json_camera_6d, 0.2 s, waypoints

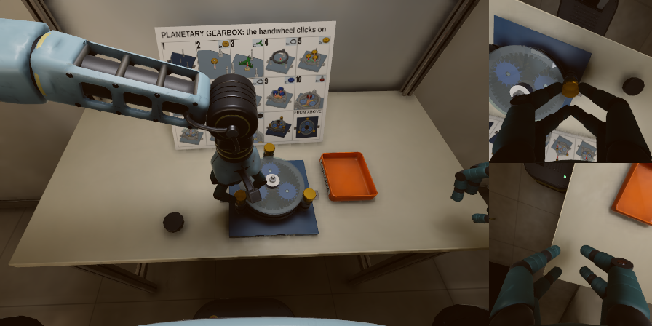R 425 72 435, 1 56 83, -37 -77 53, 27, tips 19 -22 131, 19 22 131, -19 22 131, -19 -22 131. L -15 53 497, 1 56 83, -93 30 -20, 19, tips 19 17 130, 19 -18 131, -19 -4 127, -19 6 127. Base. Head -1 56. Camera 537, 0 -56 -83
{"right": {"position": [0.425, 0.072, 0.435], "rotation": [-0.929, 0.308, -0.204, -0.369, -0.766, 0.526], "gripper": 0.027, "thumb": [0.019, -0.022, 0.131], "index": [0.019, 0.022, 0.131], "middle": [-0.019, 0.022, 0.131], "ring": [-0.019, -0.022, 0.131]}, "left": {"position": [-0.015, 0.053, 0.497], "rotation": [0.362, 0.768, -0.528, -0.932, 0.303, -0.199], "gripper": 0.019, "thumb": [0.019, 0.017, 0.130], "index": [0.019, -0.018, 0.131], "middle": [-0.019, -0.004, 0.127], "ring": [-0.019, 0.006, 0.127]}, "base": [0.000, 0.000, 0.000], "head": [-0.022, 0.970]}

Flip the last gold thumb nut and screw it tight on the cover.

{"right": {"position": [0.425, 0.072, 0.435], "rotation": [-0.929, 0.308, -0.204, -0.369, -0.766, 0.526], "gripper": 0.027, "thumb": [0.019, -0.022, 0.131], "index": [0.019, 0.022, 0.131], "middle": [-0.019, 0.022, 0.131], "ring": [-0.019, -0.022, 0.131]}, "left": {"position": [-0.017, 0.051, 0.497], "rotation": [0.420, 0.747, -0.516, -0.908, 0.350, -0.233], "gripper": 0.007, "thumb": [0.019, 0.019, 0.130], "index": [0.019, -0.019, 0.131], "middle": [-0.019, -0.008, 0.127], "ring": [-0.019, 0.010, 0.127]}, "base": [-0.001, 0.001, -0.001], "head": [-0.022, 0.969]}
